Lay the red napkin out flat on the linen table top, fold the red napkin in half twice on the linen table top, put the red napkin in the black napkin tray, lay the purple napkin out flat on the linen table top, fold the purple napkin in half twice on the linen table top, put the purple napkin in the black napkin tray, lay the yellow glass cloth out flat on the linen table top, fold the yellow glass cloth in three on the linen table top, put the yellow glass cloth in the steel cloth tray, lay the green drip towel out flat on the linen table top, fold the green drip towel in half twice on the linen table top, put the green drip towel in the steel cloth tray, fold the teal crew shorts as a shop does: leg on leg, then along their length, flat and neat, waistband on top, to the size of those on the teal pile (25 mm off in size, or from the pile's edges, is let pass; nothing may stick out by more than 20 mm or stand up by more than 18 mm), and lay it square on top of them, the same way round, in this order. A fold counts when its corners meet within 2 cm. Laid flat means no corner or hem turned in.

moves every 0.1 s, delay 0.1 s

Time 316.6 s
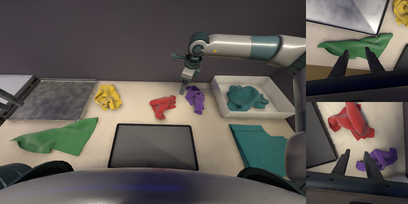C556 R542625356500600500544500590043e621550325 L341610319513599498594488531050e333555236

R496527502500502500500 L541499521502523504500
R497526502 L541498521503523504500
R498526502501502500495 L542498520503523503500
R498525502501502501500 L542499519503523503500
R498525501501502501497 L542499518502523504500
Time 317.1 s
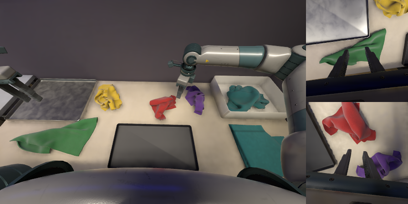C556 R540636358501600500547500588035e618557326 L357610329506600498600494498050e333551248

R499525501 L541499517502522504500
R499524500500502500500 L541499516502522504500
R500524500 L542500514502523502500
R500523500 L543500513501523501500
R501523500 L545501511501523500500
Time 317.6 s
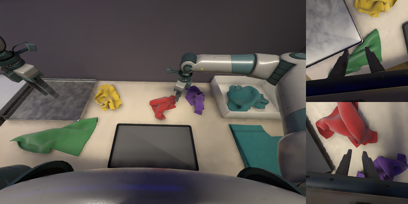C556 R539647358500600500549500587032e616563327 L374610336500600499594500466050e335547261

R501523499 L546502510501523500500
R501523498 L547504510500523500500
R501523498 L547504510500523500500e514491539
R501522499 L546506509500524500500
R501521499 L544506508500524499500
